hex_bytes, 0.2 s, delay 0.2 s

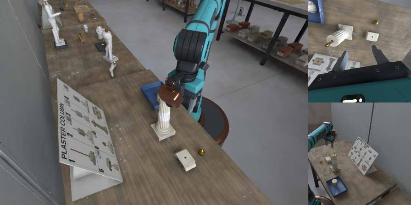R 105 444 470, -1 100 1, 77 1 -64, 71. Camera 717, 1 68 73, 100 -2 0

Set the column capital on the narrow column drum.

77E8E184F80E80567F536
